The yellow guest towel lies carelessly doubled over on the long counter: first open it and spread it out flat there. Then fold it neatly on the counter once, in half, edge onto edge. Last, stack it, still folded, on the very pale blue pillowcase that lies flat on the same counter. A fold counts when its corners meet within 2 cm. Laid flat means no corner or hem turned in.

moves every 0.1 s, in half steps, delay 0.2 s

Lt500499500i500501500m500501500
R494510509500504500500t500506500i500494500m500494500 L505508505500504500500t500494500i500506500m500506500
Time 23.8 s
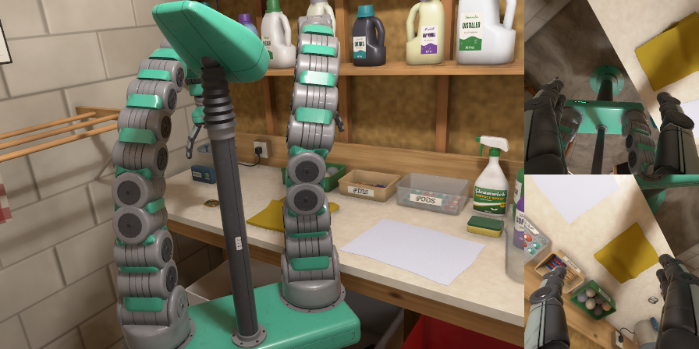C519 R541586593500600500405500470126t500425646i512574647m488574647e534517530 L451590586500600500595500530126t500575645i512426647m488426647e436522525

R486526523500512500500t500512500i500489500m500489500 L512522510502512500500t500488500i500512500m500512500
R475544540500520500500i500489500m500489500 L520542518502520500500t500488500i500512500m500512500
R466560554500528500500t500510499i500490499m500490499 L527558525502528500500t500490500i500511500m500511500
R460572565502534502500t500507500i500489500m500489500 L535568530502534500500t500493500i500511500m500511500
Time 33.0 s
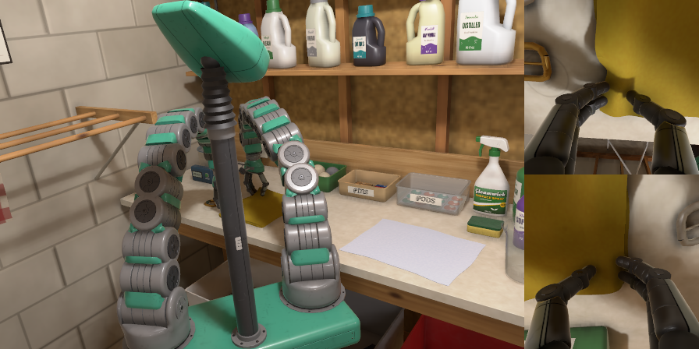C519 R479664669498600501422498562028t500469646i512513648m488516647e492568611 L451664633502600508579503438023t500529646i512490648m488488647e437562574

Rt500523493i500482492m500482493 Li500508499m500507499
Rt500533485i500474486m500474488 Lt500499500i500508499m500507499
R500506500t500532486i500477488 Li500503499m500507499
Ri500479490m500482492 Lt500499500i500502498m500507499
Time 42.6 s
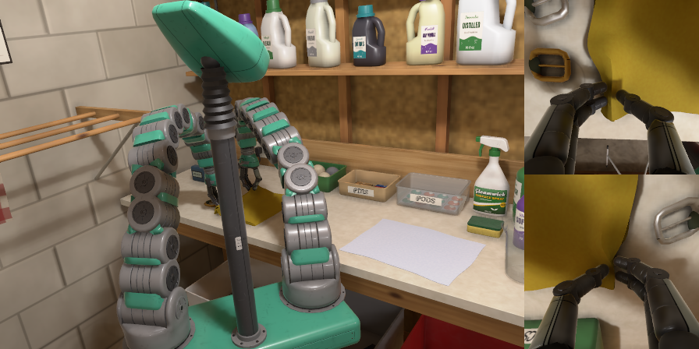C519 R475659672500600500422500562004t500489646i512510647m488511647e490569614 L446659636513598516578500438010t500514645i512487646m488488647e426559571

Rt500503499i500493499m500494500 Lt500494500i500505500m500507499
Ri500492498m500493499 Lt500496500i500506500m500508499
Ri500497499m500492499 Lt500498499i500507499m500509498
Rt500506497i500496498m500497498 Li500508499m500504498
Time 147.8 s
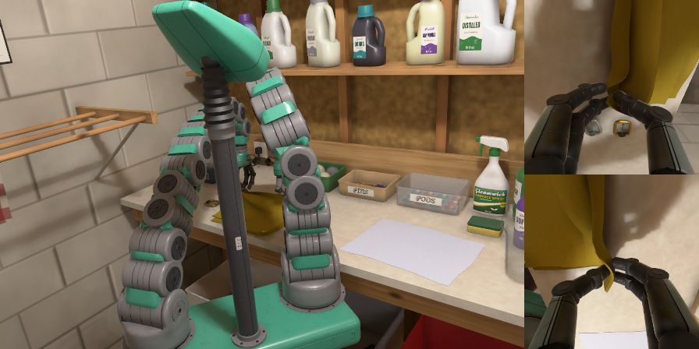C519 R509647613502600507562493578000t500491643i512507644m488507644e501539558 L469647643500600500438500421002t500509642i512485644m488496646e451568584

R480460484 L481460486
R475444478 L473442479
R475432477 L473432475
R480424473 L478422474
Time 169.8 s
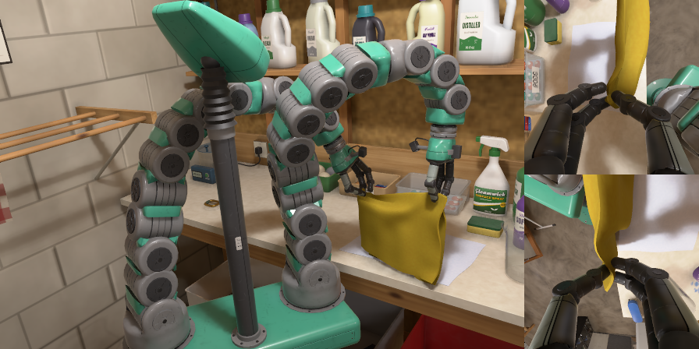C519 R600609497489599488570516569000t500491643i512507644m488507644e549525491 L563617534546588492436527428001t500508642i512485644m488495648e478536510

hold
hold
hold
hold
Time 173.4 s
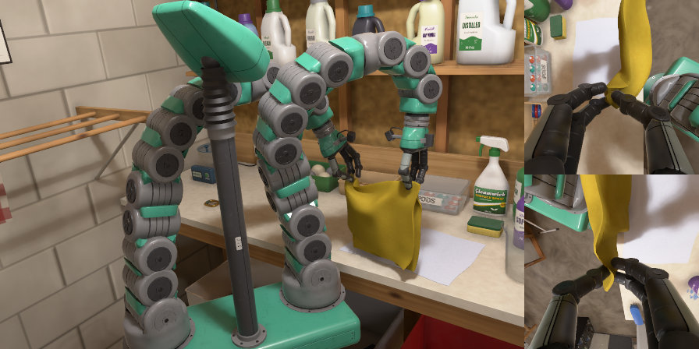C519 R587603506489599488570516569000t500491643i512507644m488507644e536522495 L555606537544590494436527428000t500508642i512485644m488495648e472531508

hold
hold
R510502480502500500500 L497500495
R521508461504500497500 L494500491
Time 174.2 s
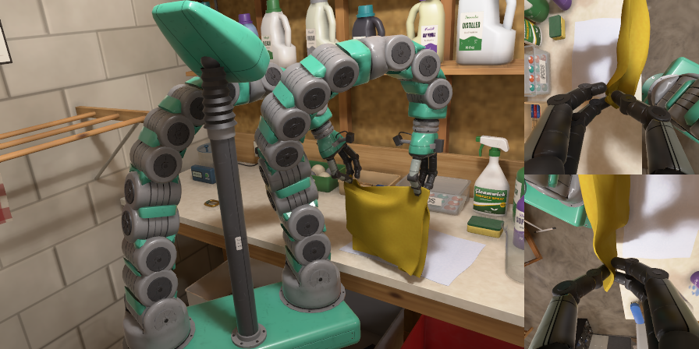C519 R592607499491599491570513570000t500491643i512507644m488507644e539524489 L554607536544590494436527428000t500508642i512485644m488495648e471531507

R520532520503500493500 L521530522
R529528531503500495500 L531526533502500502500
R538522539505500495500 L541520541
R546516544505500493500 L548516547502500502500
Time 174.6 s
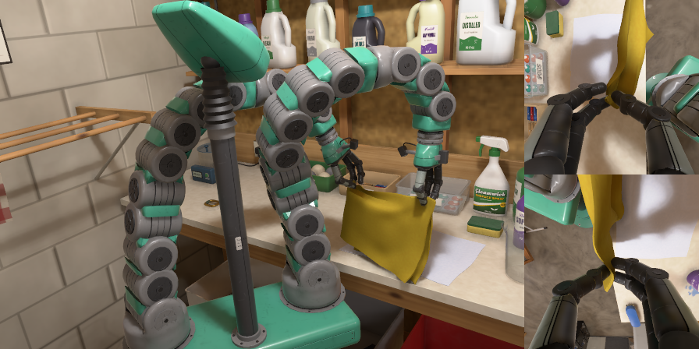C519 R596614503494600494571509570000t500491643i512507644m488507644e543526489 L559613541543590494435526429000t500508642i512485644m488495648e477535512

R548510547505500495500 L553514552504498499500
R551510549505500495500 L556512556506498499500
R549526549505498495500 L552526555
R546540546505500495500 L549538549506498499500
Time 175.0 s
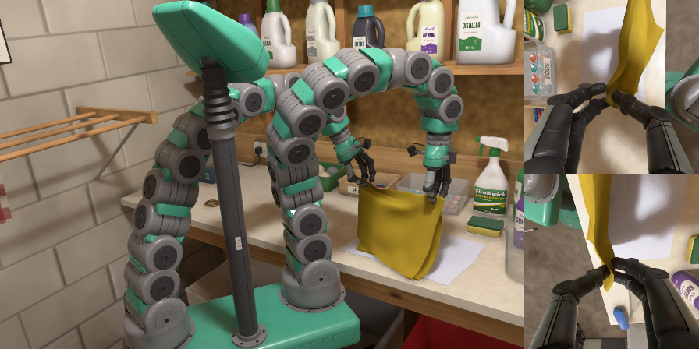C519 R607617513497600498571504570000t500491643i512507644m488507644e553527495 L570616552542591496435527429000t500508642i512485644m488495648e488542521

R541554541505500495500 L543552542506498499500
R536564536 L536560536506500499500
R534566536501500496500 L534568536
R536562538501500496500e546524538 L534566536504498499500
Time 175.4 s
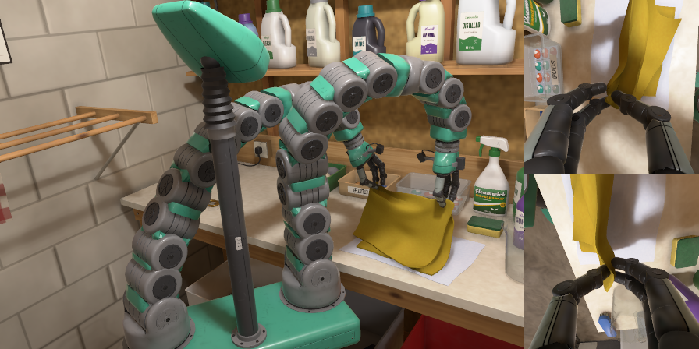C519 R616628523499600500571501570000t500491643i512507644m488507644e564532501 L580627562541591500435529429000t500508642i512485644m488495648e498552529

R536562536e550526537 L536566538504498497500
R538562535e552530534 L536566538
R533558532e549530533 L531560534503500495500
R533556530e545530530 L529558531
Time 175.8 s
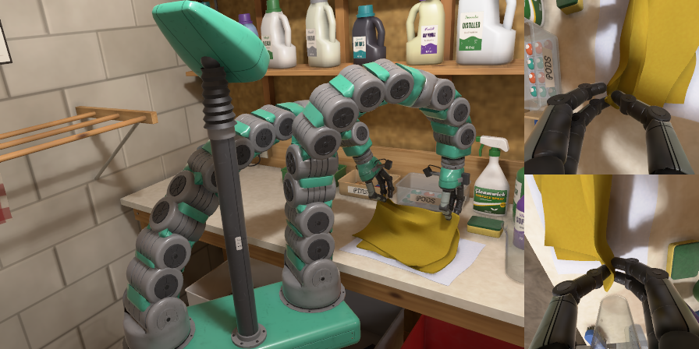C519 R624643531500600500571500570000t500491643i512507644m488507644e576538509 L588641570542591501436530430000t500508642i512485644m488495648e507564536

R530556527e542530528 L526554527504498497500
R525550523 L524550526
R522542520 L520544520
R518536517 L518534519
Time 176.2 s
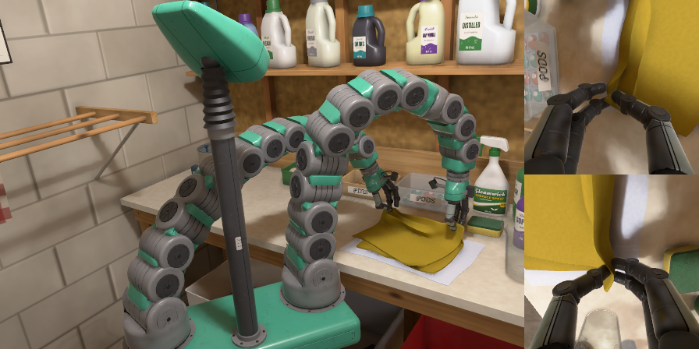C519 R631655537500600500571500570000t500491643i512507644m488507644e586545516 L594653576543590503437532430000t500508642i512485644m488495648e512574541

R515530515 L516528517
R513526514 L511528514
R508516509 L506518509
L501506504
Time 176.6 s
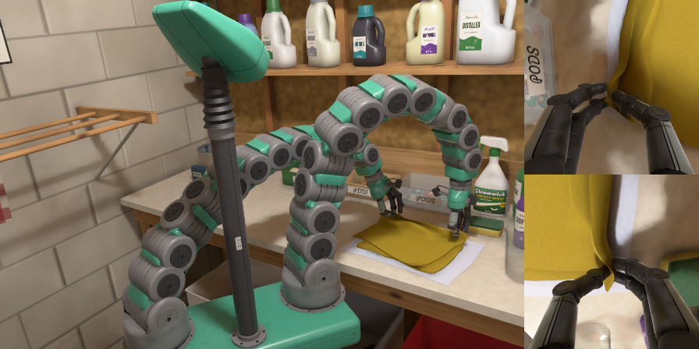C519 R634662541500600500571500570000t500491643i512507644m488507644e592549520 L598660579543590503437533430000t500508642i512485644m488495648e516581545

hold
R502500498
hold
hold
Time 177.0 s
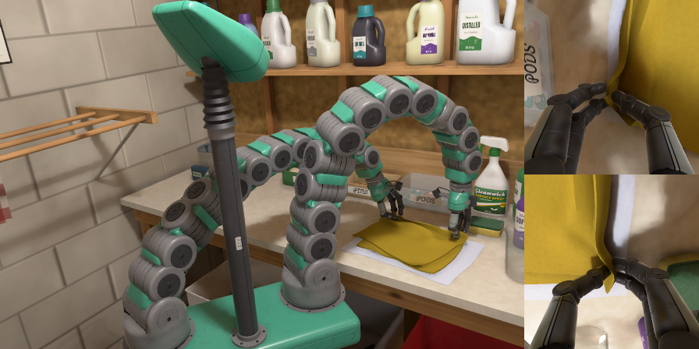C519 R635662541501600501571499570000t500491643i512507644m488507644e592550520 L598661580544590503437533430000t500508642i512485644m488495648e516582545

hold
hold
L500500502
L503500504t500483490i500513495m500520488
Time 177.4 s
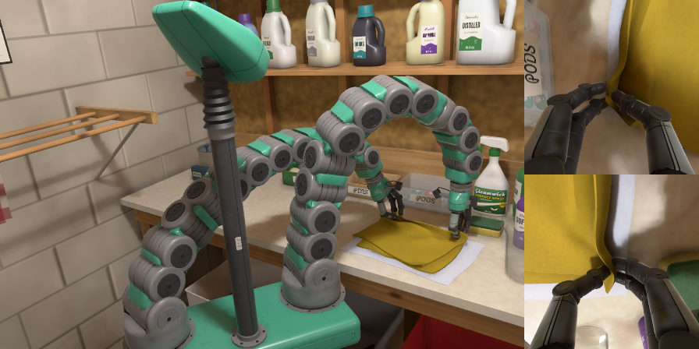C519 R635662541501600501571499570000t500491643i512507644m488507644e592550520 L598661580544590503437533430000t500508642i512485644m488495648e516582545

L503500505t500501499i500500499m500499496
L503498505t500518503i500489502m500481499
L503498504t500522503i500488502m500477499
L505498503t500523503i500488502m500475500
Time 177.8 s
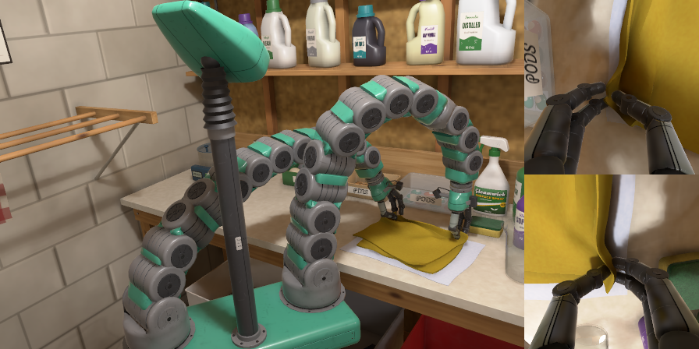C519 R635662541501600501571499570000t500491643i512507644m488507644e592550520 L599661580544590503437533430008t500511643i512482645m488492646e516583546

L505498503t500517501i500494501m500487500
L505496503m500496500
Lt500506500
L502498502
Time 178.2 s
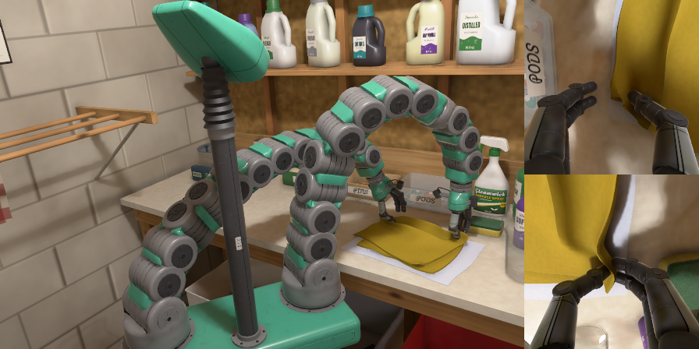C519 R635662541501600501571499570000t500491643i512507644m488507644e592550520 L600660581544590503437533430046t500534645i512472647m488470646e517583547

Lt500500501
L500498500t500497501
Lt500494500
Lt500494500
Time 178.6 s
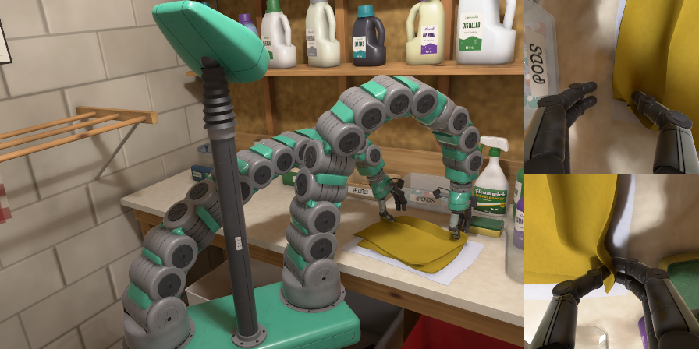C519 R635662541501600501571499570000t500491643i512507644m488507644e592550520 L600659582544590503437533430047t500536646i512472647m488471646e517583547

Lt500495499
hold
hold
hold
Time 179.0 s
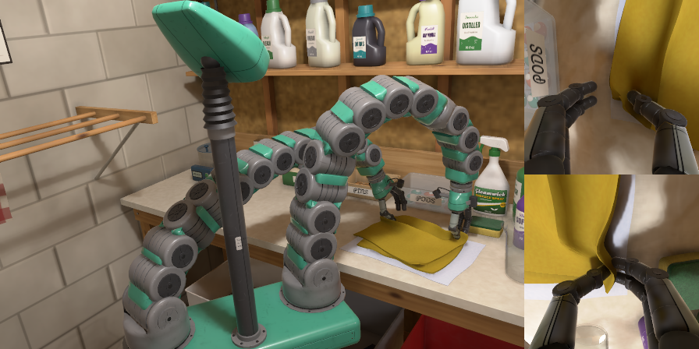C519 R635662541501600501571499570000t500491643i512507644m488507644e592550520 L600659582544590503437533430041t500530645i512472647m488471646e517583547

L500480500
L500458500
L498448500
L491446498498500500500
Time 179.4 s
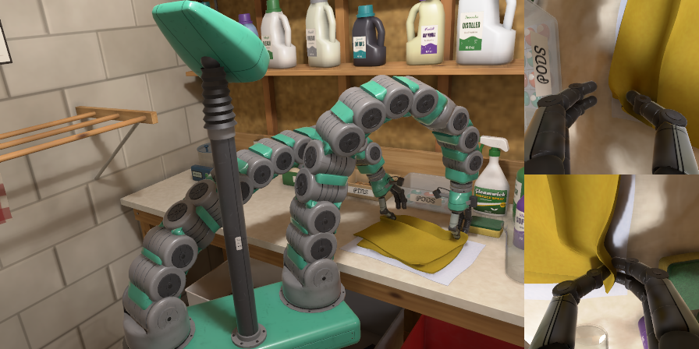C519 R635662541501600501571499570000t500491643i512507644m488507644e592550520 L600655581544590503437533430041t500529645i512472647m488471646e516582547

L469444486493502507500
L446448476491502514500
L431460471489502518500
L422472469488504523500
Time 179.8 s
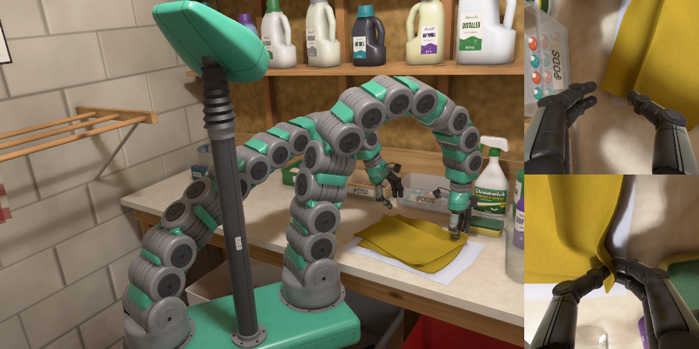C519 R635662541501600501571499570000t500491643i512507644m488507644e592550520 L593643579539592500435528429041t500529645i512472647m488472646e512573545

L422482469488504523500
L427494470490502522500
L429508471493502526500
L434514475495502526500
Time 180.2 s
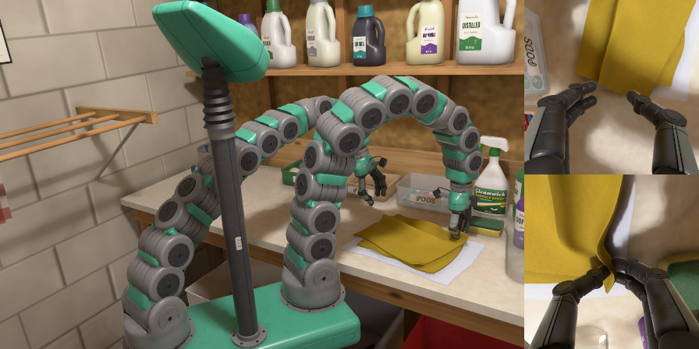C519 R635662541501600501571499570000t500491643i512507644m488507644e592550520 L576639572526596493431513429041t500529645i512472647m488472646e506564542

L447514480496502519500
L460516484497502515500
L477512488498500511500
L493506495
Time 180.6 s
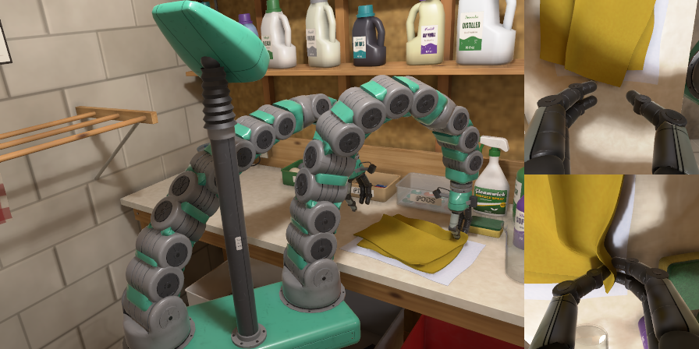C519 R635662541501600501571499570000t500491643i512507644m488507644e592550520 L564642567512599490429502429041t500529645i512472647m488472646e504561539

hold
hold
L515506493497504495500
L531512483493510487500
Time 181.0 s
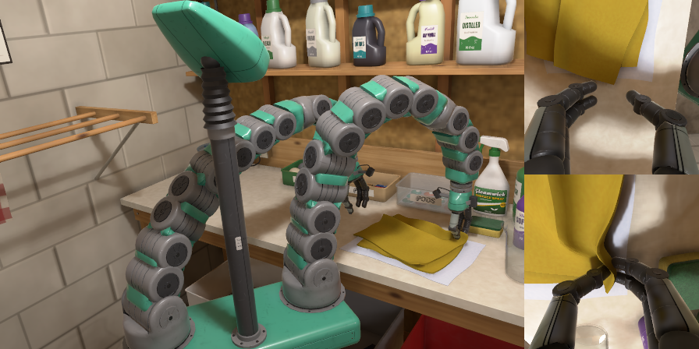C519 R635662541501600501571499570000t500491643i512507644m488507644e592550520 L563643566510599490429500429041t500529645i512472647m488472646e504562539

L542524477490512482500
L550534474489514478500
L547544478489512478500
L537550482492510481500
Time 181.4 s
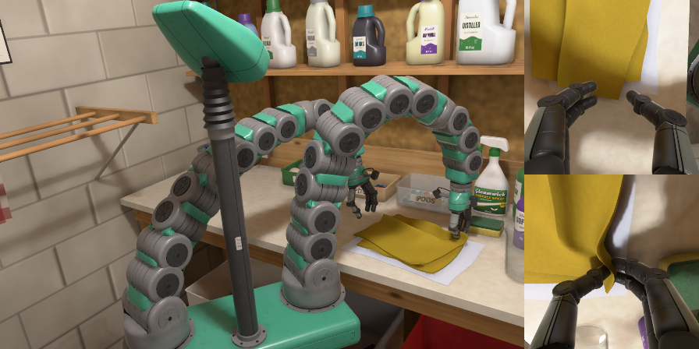C519 R635662541501600501571499570000t500491643i512507644m488507644e592550520 L572648561521596482424504435041t500529645i512472647m488472646e506566541

L522546489495506487500
L507536494
L502524500
L502518502
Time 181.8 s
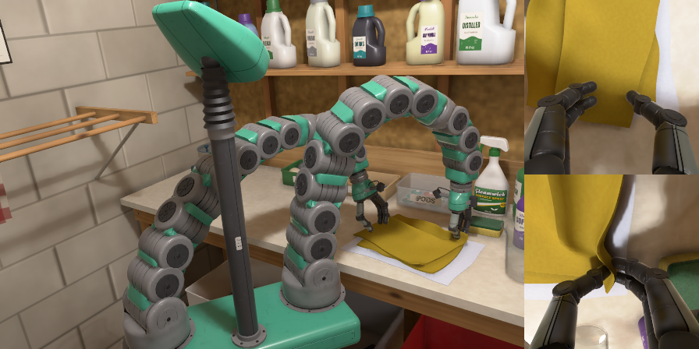C519 R635662541501600501571499570000t500491643i512507644m488507644e592550520 L577658559528593476421508439041t500529645i512472647m488472646e507571543

L500520500
L500520500
hold
L498504500
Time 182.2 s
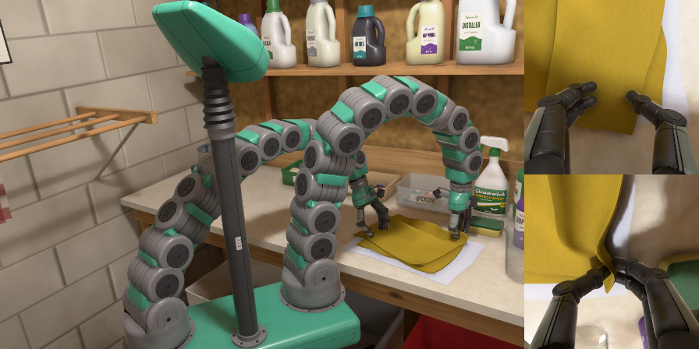C519 R635662541501600501571499570000t500491643i512507644m488507644e592550520 L577662559529593476421509439041t500529645i512472647m488472646e508573544

hold
hold
Lt500500501
Lm500501501
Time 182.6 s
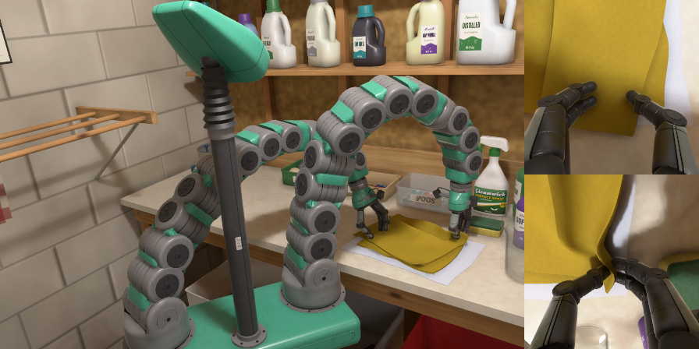C519 R635662541501600501571499570000t500491643i512507644m488507644e592550520 L577663559529593476421509439041t500529645i512472647m488471646e508573544

L500502500
Lm500501500
L499502496500498500500
L498502490500496500500
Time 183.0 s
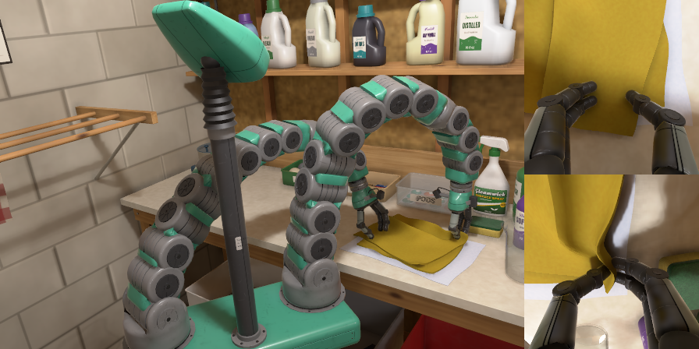C519 R635662541501600501571499570000t500491643i512507644m488507644e592550520 L577663559529593476421509439040t500529646i512472647m488472647e508573544

L497502486500494500500t500501500m500501500
L495502485500494500500
L494502483500494500500m500502500
L497500484500494500500t500502500
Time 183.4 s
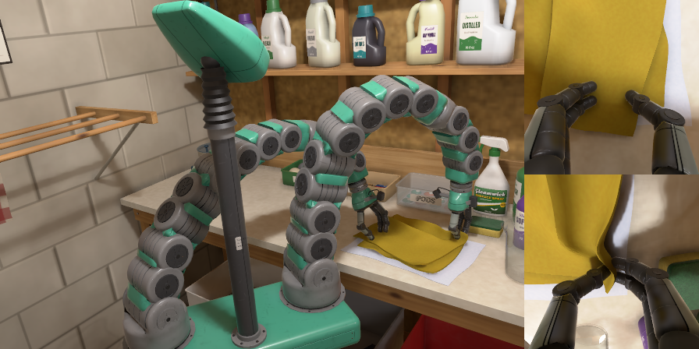C519 R635662541501600501571499570000t500491643i512507644m488507644e592550520 L577663556530593477424509436040t500528646i512472647m488471647e507572541

L498502490500496500500
Lt500502500
L500502498t500502500m500502499
Lm500503499
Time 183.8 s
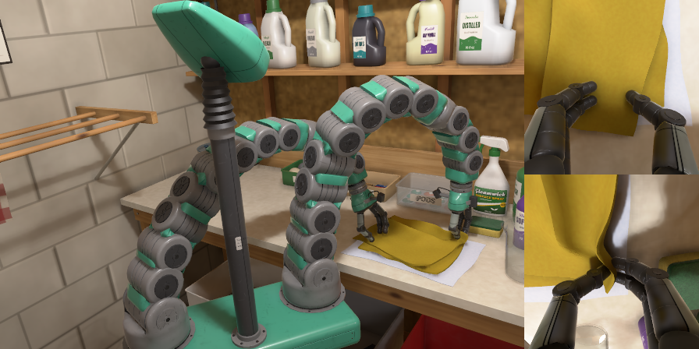C519 R635662541501600501571499570000t500491643i512507644m488507644e592550520 L576663554531593479426509434040t500529645i512472647m488471647e507570539

hold
hold
L500486500t500507500i500496500m500496500
L500470500t500514500i500490500m500489500
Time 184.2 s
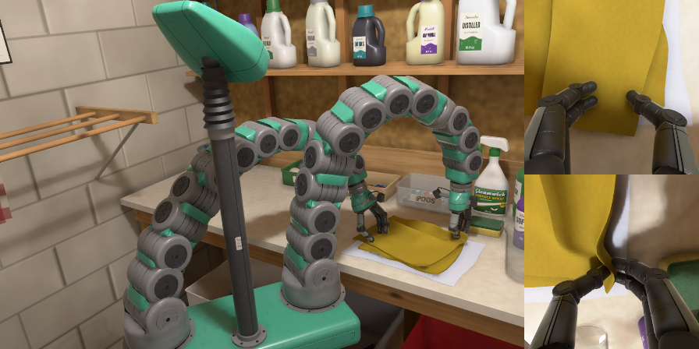C519 R635662541501600501571499570000t500491643i512507644m488507644e592550520 L576663554531593479426509434040t500529645i512472647m488473646e507570539

L505464503502496502500t500518500i500485500m500483500
L509464506502492502500t500516500i500482500m500481500
L521466512504484499500
L533472520508478498500t500504500
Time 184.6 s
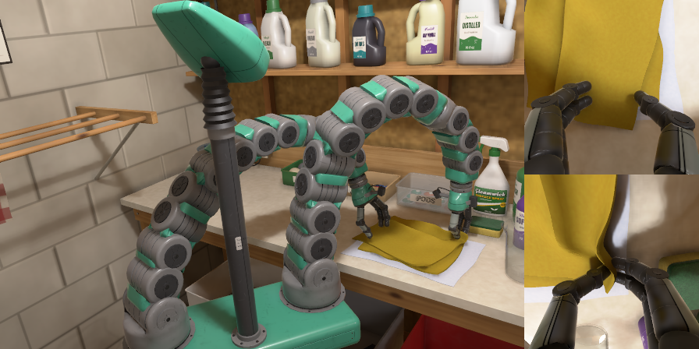C519 R635662541501600501571499570000t500491643i512507644m488507644e592550520 L577656555530593480428509431070t500546645i512459647m488458646e506567537

L540480525506472501500m500497500
L542488526502470502500
L544494528498472500500
L540500529494472499500
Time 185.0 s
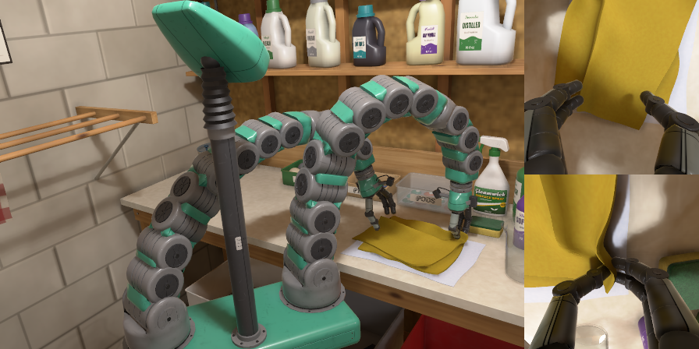C519 R635662541501600501571499570000t500491643i512507644m488507644e592550520 L585651560532594490442511419082t500550645i512451647m488451646e510568536

L540506529492472500500
L538514527492474502500
L533516520494480499500e526534515
L521524512496486499500
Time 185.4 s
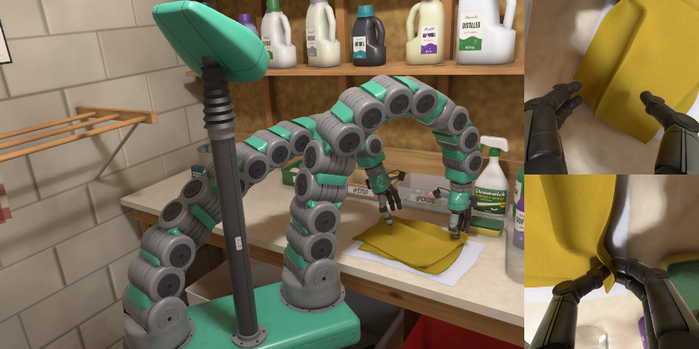C519 R635662541501600501571499570000t500491643i512507644m488507644e592550520 L594652566532594492460505408082t500550645i512451647m488451646e516577542

L509528506
L502532502
L500532498
R500500500 L500526500
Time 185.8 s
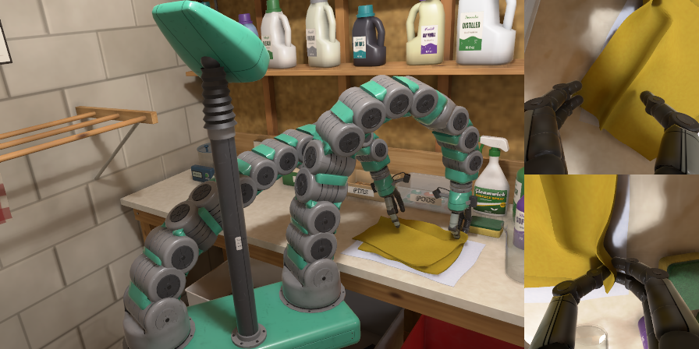C519 R635662541501600501571499570000t500491643i512507644m488507644e592550520 L597658568533594492466504406082t500550645i512451647m488451646e519582544

L502518500
L502516500
L500510500
hold
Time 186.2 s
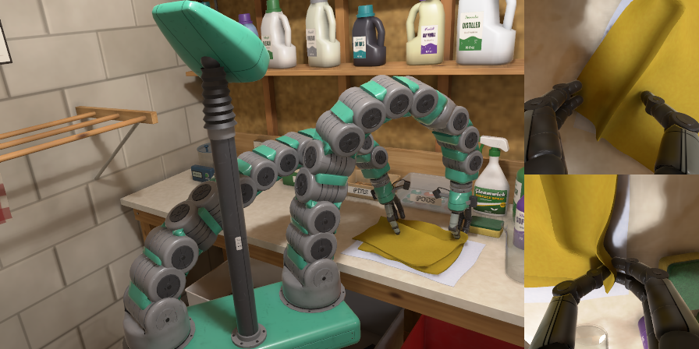C519 R635662541501600501571499570000t500491643i512507644m488507644e592550520 L597663568534594492466504406082t500550645i512451647m488451646e520584544

hold
hold
hold
L500502498498500500500t500506500i500495500m500495500
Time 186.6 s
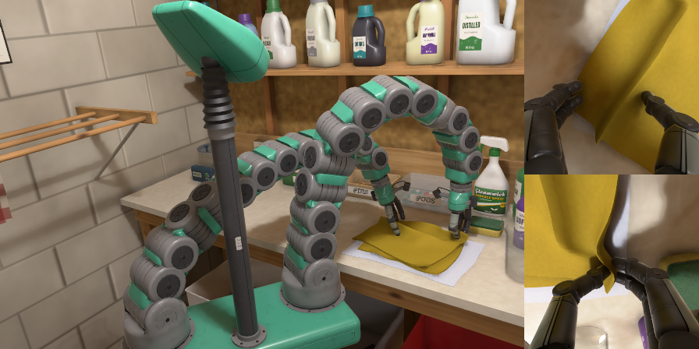C519 R635662541501600501571499570000t500491643i512507644m488507644e592550520 L597663568534594492466504406082t500550645i512451647m488451646e520584544

L497504496496500501500t500513500i500490500m500487500
L497504495t500515499i500490500m500486500
L497502495t500513499m500487500
L499502494m500490499
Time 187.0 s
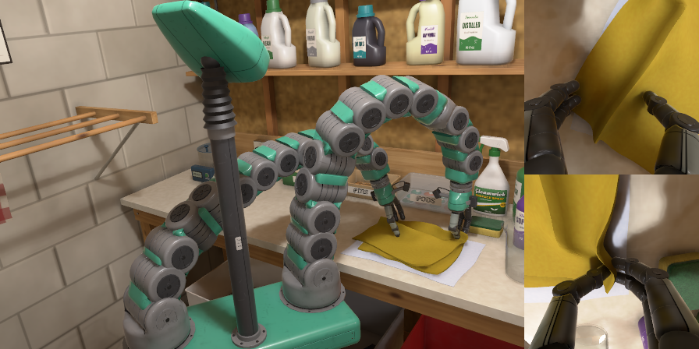C519 R635662541501600501571499570000t500491643i512507644m488507644e592550520 L597663567533594490466502406099t500559646i512443647m488443647e520584544

L499502494t500505499
L497502495
L497502495m500497499
Lt500498501m500498500
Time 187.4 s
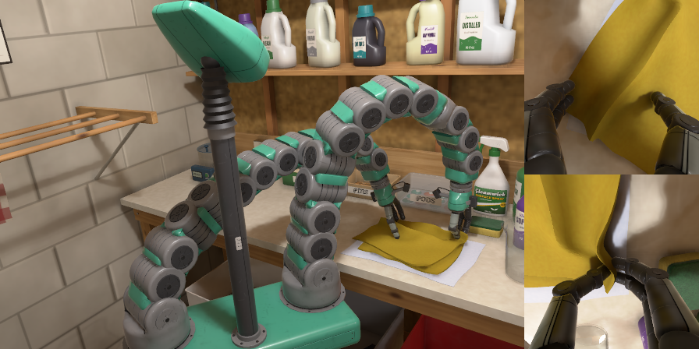C519 R635662541501600501571499570000t500491643i512507644m488507644e592550520 L596663566533594490466502406111t500566645i512441647m488436646e519583543

Lt500488502i500505501m500507502
Lt500479502i500512501m500515503
Lt500470501i500519501m500523503
Lt500473499i500518500m500522502
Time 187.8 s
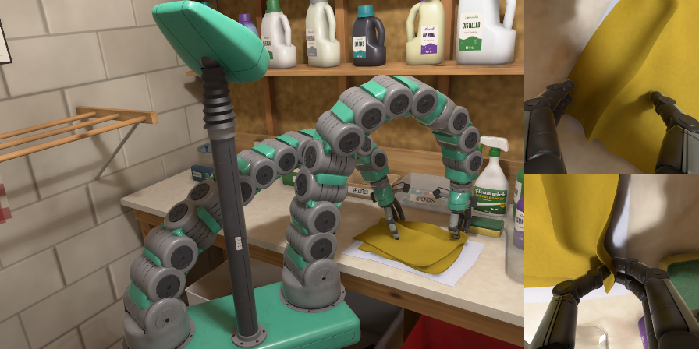C519 R635662541501600501571499570000t500491643i512507644m488507644e592550520 L596663566533594490466502406100t500558646i512445648m488437647e519583543

Lt500484499i500511500m500516501
Lt500495498i500504499m500510499
Lt500502499i500499499m500506499
Lt500504500
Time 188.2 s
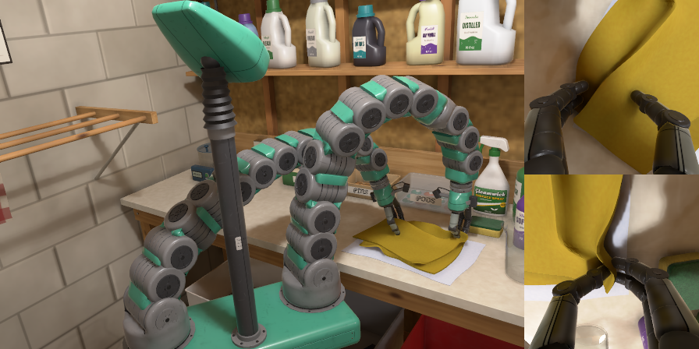C519 R635662541501600501571499570000t500491643i512507644m488507644e592550520 L596663566533594491466503406063t500536646i512460648m488451648e519582542

Lt500496499i500506499m500511499
L502502500498500500500t500497499i500505499m500510499
Lt500498500i500504500m500508500
Lt500499500i500502500m500506500
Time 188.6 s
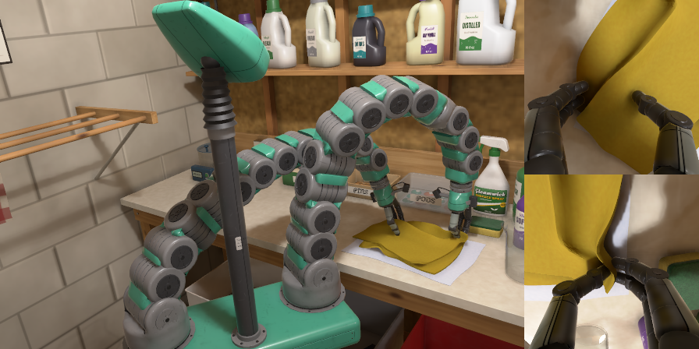C519 R635662541501600501571499570000t500491643i512507644m488507644e592550520 L596663566533594491466503406060t500536645i512463646m488456647e519583543

hold
Lt500499500i500501500
Lt500500501m500504500
Lt500508503i500493502m500497502
